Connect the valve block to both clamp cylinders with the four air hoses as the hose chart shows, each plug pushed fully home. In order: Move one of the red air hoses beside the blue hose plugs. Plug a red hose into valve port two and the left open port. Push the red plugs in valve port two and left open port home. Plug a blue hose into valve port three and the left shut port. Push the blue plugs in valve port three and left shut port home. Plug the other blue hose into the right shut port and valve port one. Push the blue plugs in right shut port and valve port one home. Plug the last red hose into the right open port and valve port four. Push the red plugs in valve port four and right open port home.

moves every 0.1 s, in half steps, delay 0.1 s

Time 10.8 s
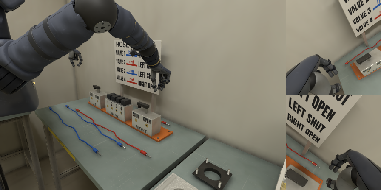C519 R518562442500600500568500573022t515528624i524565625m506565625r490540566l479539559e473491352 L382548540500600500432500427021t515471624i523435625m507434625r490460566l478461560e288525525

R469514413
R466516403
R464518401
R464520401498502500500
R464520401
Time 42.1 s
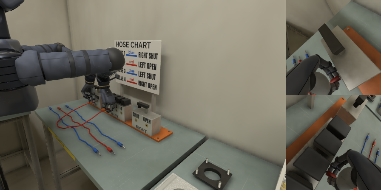C519 R447606480470591530565542437008t513534624i523557625m505557625r490543556l478542551e471525412 L415606512523594475566466433008t514466624i523442625m506442625r490457556l478458551e356523539

R511500511 L513500511
R511500511t503516495i499492497m500491495 Lt503485495i499508497m500508497
R506500505t501505499i500497499m500497499 L507500507t501495499i500503499m500503499
R500500500t500499500i500501500m500501500 L502500500t500501500i500499500m500499500
R498500500t500498500i500502500m500502500 L500498498t500502500i500498500m500498500
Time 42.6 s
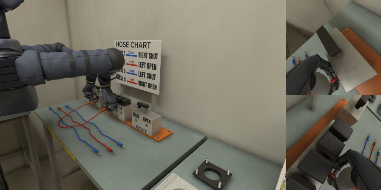C519 R448606481470591530565542436010t513533625i523558625m505557625r490543556l478542551e470525412 L416606513523594475566466433010t514467624i524442625m506442625r490457556l478458551e356523539

R498500498500502500500t500497500i500503500m500503500 L498500498t500503500i500497500m500497500
R492500495498508500500t500497500i500504500m500503500 L495500494500492500500
R489502491498514502500 L491502487500486500500t500501500
R489502491498514502500t501499500m500502500r500498502l501498502 L491502487500484500500i500498500m500498500r500502503l500502503
R491502493498512502500t501500500m501502500r500498503l500499504 L493502491500488502500
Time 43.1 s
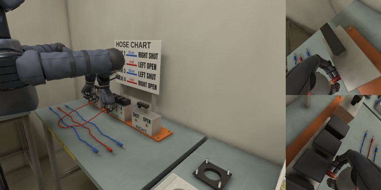C519 R447606480472591531560542432018t513529625i523562625m505561625r490543556l478542551e470525412 L415606512525594477570466437016t514469624i524438625m506438625r490457556l478458551e356523539

Rt501501500r500497504l500499503 L496502496500494502500r500501504l500501503
R498500498500502502500m501501500r500499506l501499505 L498500498t501500500r500500504
Rl501500503 Lr500500504l501502503
Rr500500504l500500503 Lr500499503l501502503
R500500500t501506500i500495500m501496500r500500503l500500503 Lt500497500i500504500m501504500r500501504l501501505
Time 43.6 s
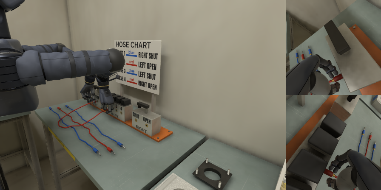C519 R446606479472591532556542429018t514530625i523563626m506563625r490540564l478540557e470526412 L414606511525594478573467440017t515469624i524437625m506437625r490459563l478461556e356523539

R502500502m501495500 L502500500t500496500i500505500m501505500
Rt501506500i500494500m500495500 L502500502i500505500m500505500
Rt500501500i500499500m500494500 L500500500t500497501m500506500
Rm500494499 Lt500501501i500500499m500506500
Rt502519493i499489496m499492496r500500499l501500499 Lt501492498i499506499m500505498
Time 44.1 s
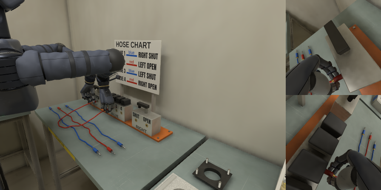C519 R446606479472591532556542429010t515533625i524559626m507558626r490540566l478539559e470526412 L414606511525594478573467440010t515467625i524441626m507443626r490460566l479461560e356523539

R502498502t505536483i497481492m498485491r500500497l501500497 L504498502t503472489i497516495m499513493r500500498l500499498
R505498506t507547472i495475488m498479486 L508498505t506458477i496523490m498520487r500500497l501500497
R511498509r500500497l501500497 L511498509t507455473i495525488m497523486l501500497
R513498511r500500497l501500498 L513498511500498498500r500500497l501499497
R517496515l500500498 L517498515r500500497l501500497
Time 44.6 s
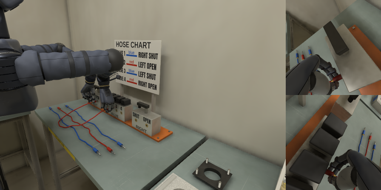C519 R446606479472591531556542429006t513536624i524557626m506556625r490540562l479539556e470526413 L414606511525594478573467441006t513464624i523443626m506444625r490460563l479461557e357523539

R520498520r500500497l500500498 L521500518500500498500t508456474l500500498
R524498522 L522500520i495526488m497524486r500500497l500500498
R526498524m499478487r500501497l500501498 L526500522
R528498524 L528500524i495526487r500499497l500499498
R528498524 L524500522
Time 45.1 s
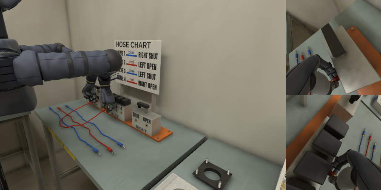C519 R448606481471591531556542429005t512537624i524558626m505557625r490541558l478540553e469527414 L417606514525594478573467441005t513464624i523443626m507444626r490460559l479460553e357524539

R521496518r500501499l500501499 L519500516
R517496515 L519498516t509455473i495527487m497525485r499499499l500499499
hold
Rr500501499l500501499
Lr500499499l500499499
R517496514 L517498514
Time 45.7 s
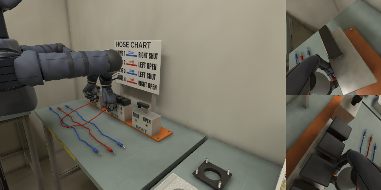C519 R449606482471591531556542429005t512537624i524558626m505557625r490542557l478542551e469527414 L417606514524594477574467441005t513464624i523443626m506444626r490459557l478459551e358524539

R511498509 L511500509
R504500502 L504502502
R498500498 L498502498
R495500494 L495502494
L495500492
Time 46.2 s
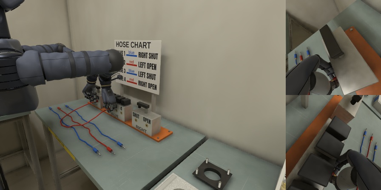C519 R448606482472591532556542429005t513537624i524558626m505557625r490542556l478542551e470526413 L416606513526594478573466441005t514464624i524443626m507444626r490458556l478458551e357524539

R497498494 L497500494
L497500494
hold
R496498496t508544474r499501500 Lt507455475r500499500
R498498498500500500500t506533484i496483492m500485491r500500501l500499501 L498500498t505465483i496519491m498517490r500500502l500501501
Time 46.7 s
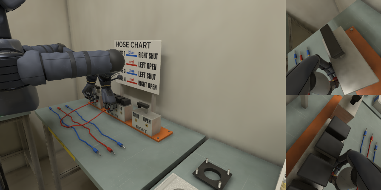C519 R448606482472591532556542429005t513537624i525558626m506557625r490542556l478542551e470526413 L416606513526594478573466441005t514464624i524443626m507444626r490458556l478458551e356524539

R500498500t503511495i498496497m500498497r500499504l501498505 L502500500t502489495i499503497m499502496r500502506l501502505
Rt502494500i500506500m500507500r500499506 Lt501505500i500493499m500492499r500502505l501503506
Rt501491500i500507500m498508500r500499505 Lt501508500i501492499m500491499r500501507l501502506
R502496498t501490501i499507500m499508501r500500502l500500502 L498496500t501509501i500492500m500491500l500501504
R502492496t500494501i499504500m499504501r500500502l500500502 L496492502502500500500t501506500i500496500m500496500r500500504l500500502
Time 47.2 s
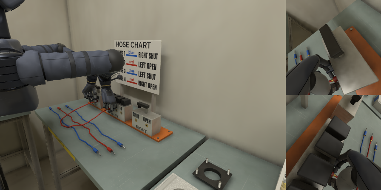C519 R448606482472591532556542429018t515531624i525564625m507564625r490541562l479540556e470526413 L416606513526594478573466441018t515469624i524436625m507436625r490460564l479461557e357524539

R503480492t500499500i499501500m500501500r500500502 L492480503t500501500i500499500l500500502
R505466484500500498500t500501500i500499500m500499500l500500502 L486466503i500501500m500501500
R502452472496500496500r500500502 L476450498502500502500
R499446460492502495500 L466444495503496506500i500501500e476464500
R502452448491514493500r500499501l501499501e508458475 L456450494505486508500e476472500
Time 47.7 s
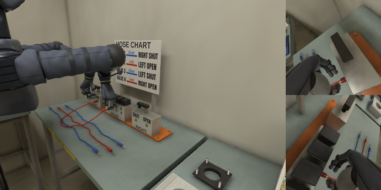C519 R449596476475592530557539427023t515528624i524565625m506566625r490541565l478540559e472519408 L411596514524595480574469441023t515472624i524434625m507434625r490460566l478461560e351518540

R505464438489524493500r500499501 L450462496507476511500e476486502
R511478439489530493500 L452478500507470511500e480492502
R515490445488534495500 L458490502505468508500e480494502
R516494449490534495500 L461496505503466508500
R516498449490534497500 L463498505501466508500
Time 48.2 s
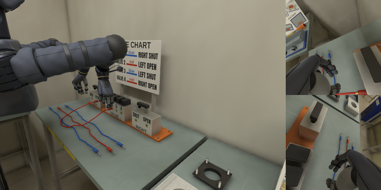C519 R452590461487596526538529412023t515528624i524565625m506566625r490540566l479539559e474513402 L400590514521597491589477459022t515472624i524435625m507434625r490460566l478461560e346516540

R516500451490534497500 L465500505501466506500
R518502453490534497500 L465502505501466506500
R518502453490534499500 L465504507501466508500
R518504453492534499500 L467504507501466508500
R520504454492536499500 L467504505501466506500
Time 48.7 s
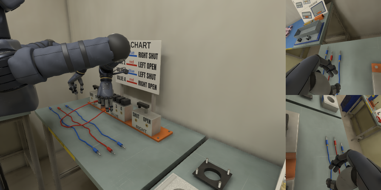C519 R457591448497598521508521403023t515528624i524565625m506566625r490540566l479539559e478513394 L390591516516599498598484490022t515472624i524435625m507434625r490460566l478461560e340518541

R518504455490536499500 L467504505499466506500
R518504455490534499500 L467504507499466506500
R518506455492534501500 L467506509499466508500
R520508454492534503500 L465510507497466508500
R520512454492534503500 L467512507497466506500e464508497
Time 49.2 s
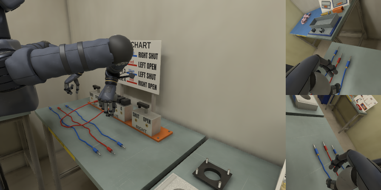C519 R463592435503599513476513404023t515528624i524565625m506566625r490540566l479539559e481514384 L380592518509600502597490523022t515472624i524435625m507434625r490460566l478461560e331520541

R520514454492534501500 L467514507499468506500e464506497
R520516456492534501500 L467516507499468506500e468510495
R520520456492534503500e505510460 L467522507497466506500e464514495
R520526456494534505500e505512460 L467526509495466506500e466516493
R520536458494532503500 L469536507495468506500
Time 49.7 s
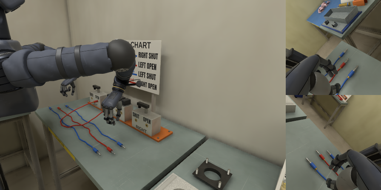C519 R468597422503600504446505416023t515528624i524565625m506566625r490540566l479539559e483518373 L371597520503600502585496552022t515472624i524435625m507434625r490460566l478461560e321523540

R517544461494530503500 L471544506498472504500
R513544471496522504500 L478544504498478504500
R508538481498514502500 L488538505498486502500
R503524490 L494524503
L498508500500498500500
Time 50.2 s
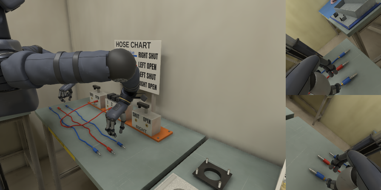C519 R472608414500600500429500429023t515528624i524565625m506566625r490540566l479539559e484524366 L365608522500600500573501569022t515472624i524435625m507434625r490460566l478461560e316527539

R500500500500500500500
hold
R502502498 L498502502
R508518495 L493518507500496500500
R513534489 L491534511502492500500
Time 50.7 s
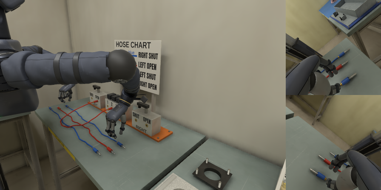C519 R472609413500600500429500429023t515528624i524565625m506566625r490540566l479539559e484524366 L365609522500600500572500569022t515472624i524435625m507434625r490460566l478461560e316528539

R511540491 L491540509502494500500
R507538493502502500500e502512502 L494536505500496498500e500518500
R504532496e502516504 L498530502
R500524498500500500500e501514506 L498524502
R498514500e499508506 L500514500
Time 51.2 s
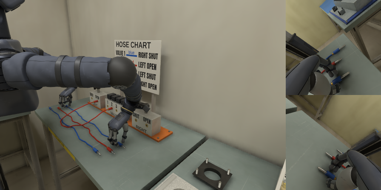C519 R474619411500600500428500430023t515528624i524565625m506566625r490540566l479539559e484529366 L363619524500600500569500573022t515472624i524435625m507434625r490460566l478461560e316531539

hold
R500502500 L500502500
Rt500504500i500496500m500496500 Lt500497500i500504500m500503500
Rt500505500m500495500 Lt500496500m500504500
Ri500495500m500495500 Li500505500m500504500
Rt500505500i500495500m500495500 Lt500496500i500505500m500504500
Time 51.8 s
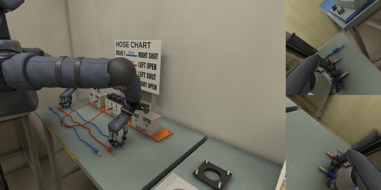C519 R474619412500600500429501430018t515529625i524563625m506562625r490540566l479539559e484530367 L363620524500600500569500573018t515470624i524437625m507437625r490460566l478461560e316532539

Rt500506500i500495500m500495500 Lt500496500i500505500m500504500
Ri500495500m500495500 Lt500496500i500505500m500504500
Rt500502499i500494500m500499500 Lt499500500i500506500m500504500
Rt500511497i499497499m500496498r500500499 Lt500499499i500502499m499500500
Rt501519494i498494497m500493496r500500497l500500498 Lt501490497i499504498m499503498r500500499l501500499
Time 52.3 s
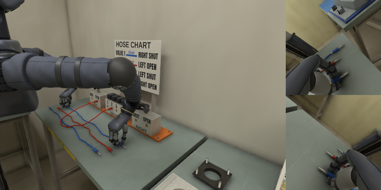C519 R474619412501600501429501430011t515531625i524557626m506557626r490540566l479539559e484530367 L363619524500600500569500573011t515468625i524442626m507442625r490460566l478461560e316532539

Rt503526491i498492496m499490495 Lt502481494i498506497m499506497r500500497l501500497
Rt503524491i498491496r500500497l501500497 Lt502476492i498510496m500509496
Ri498489496m499489495r500500497 Lt502478492r500500497l501500497
Rr500500497l501501498 Lt502480493i498511496r500500497l501500497
Rr500500497l500500498
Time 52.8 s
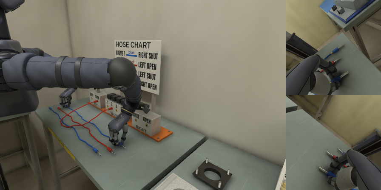C519 R474619412500600500429501430008t515534625i524557625m506557625r490540562l479539556e484530367 L363620524500600500569500573008t515466624i524443625m506442625r490460563l479461557e316532539

Lr500500497l500500498
R498500500r500501497l500500498 L500500500r500500497l500500498
R498486500 L500484498
R494464501 L503464494r500499497l500499498
R487440509502498500500r499501498l500501498 L507442487500502500500
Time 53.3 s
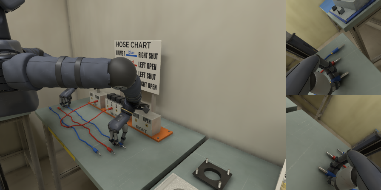C519 R474618412500600500429500430008t515534625i524557626m506557626r490541558l479540553e484529366 L363618524500600500569500572008t515466624i524443625m507442625r490460559l479461553e316532539

R481424516502494500500 L516426479500506500500
R474418528500490498500 L524418476500512500500
R469418533500484498500r500502499l500501499 L530418475502516500500r499499499l500499499e518476506
R469426533502474500500 L526428478500524498500e528472504
R471438530502468498500 L518438481500532498500
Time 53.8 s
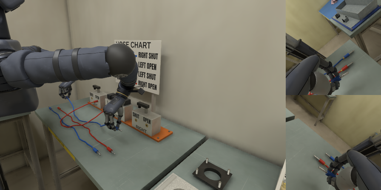C519 R468598417501600501434502425008t515534624i524557626m506557626r490542556l478541551e483519367 L368599518501600501575499567008t515466624i524443625m507442625r490459557l479460552e316527539

R472452522502464498500 L509450487500536500500t503480492m499510495r500498499l500499500
R476458518504464498500 L505458490500536500500
R479466516504464498500 L503466494500536498500
R481470514502464498500e492472523 L500470496500536498500
R483474513502464500500 L500474496500536498500
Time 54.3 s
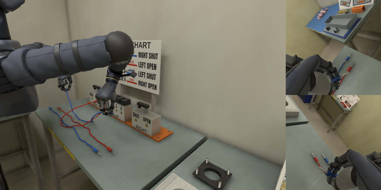C519 R461585424502600505463506407008t515534624i524557626m506557626r490543556l478542551e482511374 L371585515503600501592497539008t515466624i524443625m506442625r490457556l478458551e321522540

R483476513504464500500 L500476496500536498500
R483478515504464500500 L500478496500536498500
R485480517504464500500 L502480498498536498500
R484486521504464500500e488474527 L506486499498534500500e514482499
R484490525504464500500e481462531 L510490499500534500500e518474500
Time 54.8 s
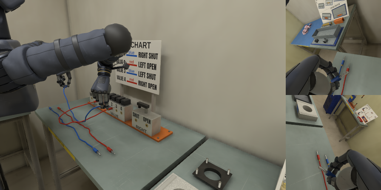C519 R457578428500600509496509400008t515534624i524557626m506557626r490543556l478542551e480506379 L371579514505600499600495505008t515466624i524443625m506442625r490457556l478458551e323519540

R483494531504464500500e483474533 L512494501500536498500e518472500
R483498535504464500500 L516498501498536498500e518474498
R484504541504464500500 L522506502498536498500e522482500
R484514547504464502500 L528512502498536498500e530494501
R485524557504464502500 L534522503498536500500e536498503
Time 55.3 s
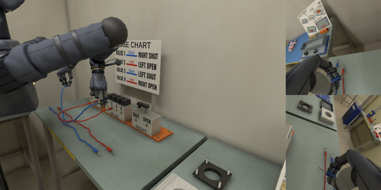C519 R452577437496599511530512406008t515534624i524557626m506557626r490543556l478542551e476501389 L375578514506600496596493472008t515466624i524443625m506442625r490457556l478458551e328513540

R484532565504464502500 L542532506498536498500e544504502
R486542571504466500500 L547542510500534498500e548506502
R490550571504468500500 L547550512498532498500
R495554564504472502500 L543554512498526498500
R499554554504478502500e491552539 L539554513500520498500
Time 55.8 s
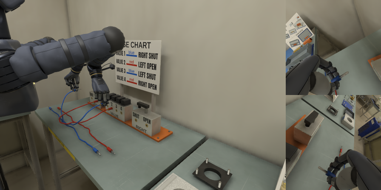C519 R448587455490599512559515421008t515534624i524557626m506557626r490543556l478542551e471508405 L387588516505600493581492442008t515466624i524443625m506442625r490457556l478458551e340514540

R506558543504486500500e493550530 L533558515500514498500
R513562531502492500500 L527560516500510500500
R516554521 L521550516
R513540515t503521492i497488495m499488494 L513538513
R507520507 L505520506
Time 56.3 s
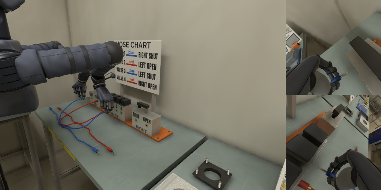C519 R450603466487599512569517429008t515534624i524557626m506557626r490543556l478542551e469520413 L395603520504600492573492432008t515466624i524443625m506442625r490457556l478458551e349520540

L502506500500500498500
hold
hold
hold
R500500500
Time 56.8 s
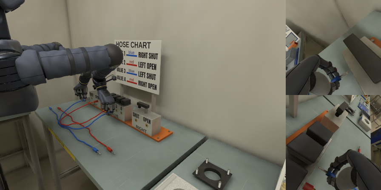C519 R451606467488598512569517429008t515534625i523557625m506557626r490543556l478542551e469521414 L396606521505600492573491432008t515466624i524443625m506442625r490457556l478458551e350522540

hold
hold
hold
R506500505500498500500 L505498506
R511502511500496502500 L511498513502502498500
R513502513 L513500513
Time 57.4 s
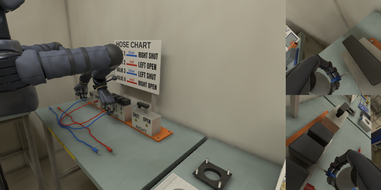C519 R452606467487598512569517430008t515534625i523557625m506557626r490543556l478542551e469521414 L397606522505600492573491432008t515466624i524443625m506442625r490457556l478458551e350522540

R511500513 L513500511
R511498511 L511500511
R509498509 L509500511
R505500506 L505500506
R502500502
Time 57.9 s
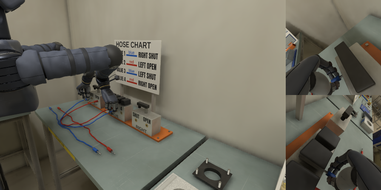C519 R455606471486598512570518430008t515534625i523557625m506557626r490543556l478542551e468522415 L400606525505600493573491432008t515466624i524443625m506442625r490457556l478458551e351522540

hold
hold
hold
R506500505t502522492 L506498505
R509500509 L509498509
R509500509 L511500509
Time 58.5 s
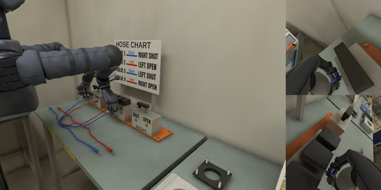C519 R455606471487598512570518430008t515534625i523557625m506557626r490543556l478542551e468522415 L400606526505600493573491432008t515466624i524443625m506442625r490457556l478458551e351522540

R511500511 L511500511t504481494i497512496
R511500511 L511500511
R509500511t502516495i499491497m500491496 L511500511t503485495i498509496m499508496
R504500504t501506499i500497499m500497499 L508500505t501494498i500502499m500502499
R500500500t500499500i500501500m500501500 L500500498t500500499i501498500m500499500
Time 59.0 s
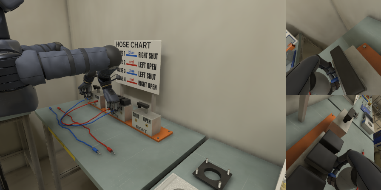C519 R457606473486598511570518430008t514534625i523557625m506557626r490543556l478542551e468523416 L402606527505600493573491432008t514467624i523444625m506443625r490457556l478458551e352522540

R498500498t500498500i499502500m500502500 Lt500501499i501497500m500497500
R496500498t500497500i499503500m500503500 L498500498t500502500i500497500m500496500
R492502495500506498500t500497500i500504500m500504500 L495500494502496498500t500502500i500497500
R487502491502514498500 L491502489504490498500
R487502491502516498500t500500499i501503500m500503500r500498504l500499504 L491502487502490498500i500497500m500499500r500501502l500500502
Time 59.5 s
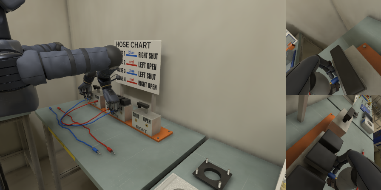C519 R456606472487598512568517429016t514530625i523560626m506560626r490543556l478542551e468523416 L402606527506600494573491433015t514469624i524439625m506439625r490457556l478458551e352522540

R491502493500514498500l500499503 L493502489502492498500m500499500r500502506l500501504
Rr500498507l501498506 Lr500502504l501503504
Rm500500499r500500504l500500503 Lr500502506l501502505
Rr500500504l500500503 Lr500501505l500500503
Rr500500502l500500502 Ll500500503
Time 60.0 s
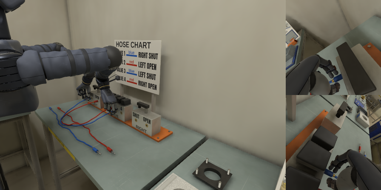C519 R454606471490599514562517423018t514530624i524563626m506563626r490541562l478540556e468523416 L400606525507600496577492437018t514470624i524437625m506437625r490459561l478461556e352523540

Rt501503500i500495500m500496500r500499503l501499503 Lt501497501i500505500m500503501r500500503l501500503
Rt501504501i500494500 Lt501496501m500504501l501501502
Rt500504500i500494499m500496500 Li500506500m500505500
Rt500504500i500494499m500495500 Lt500494500i500506500m500506500
Rt500501500i500499500 Lt500499500i500501500m500506500
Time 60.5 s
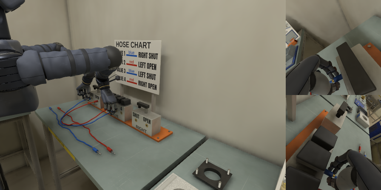C519 R454606471490599514562517423011t515533625i524559626m506559625r490540566l479539560e467523416 L400606525507600496577492437011t515467625i524441626m506441626r490460566l479461560e352523540

Rm500495500 Lt500497499i499502499m500501499
R502498502t501511497i499494498m500496498l500500499 L504500502t502479493i497512496m499509495r500500498l500500499
R505498506t503529488i497485494m499488493r500500497l500500498 L508500505t504462483i496520492m499517490r500500497l500500497
R509498511t506543477i495477490m499481488l501500497 L509498509t507453472i494526487m498523486l501500497
R513498513t507545474i495476488m499479487r500500497 L513498511i494525487r500500497
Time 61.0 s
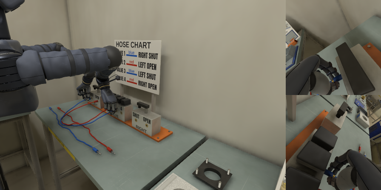C519 R454606471490599514562517423007t514534624i524557626m506556625r490540565l479539559e467523416 L400606525507600496577492437007t514465625i524443626m504444625r490460565l479461559e352523540

R517498515r500500497l501501497 L517498514i493524488m502522487r500500497l501499497
R521498518i495475488m500478487r500500497 L521500516i493525488
R522500520r500500497l500500498 L522500520t509455473r500500497l500500498
R524500522t510544474i496474488r500500497l500500498 L524500522i494526487m499523486r500500497l500500498
R526498524 L526500522
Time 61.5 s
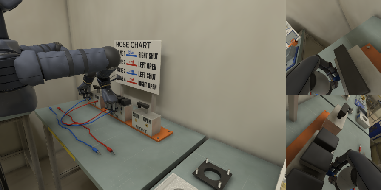C519 R455606472489599513562517423006t512537624i522558626m505556625r490540560l479540555e467524417 L401606526506600495577492437005t512464624i525443626m506443626r490460561l479460554e353523540

R524500522i496474487m499477486r500501498l500501498 L522502520t510454473m499524486r500499497l500499498
R519500518 L517500515
L517500514502500496500
Ri495474487r500501499l500501499
Li494527487r499499499l500499499
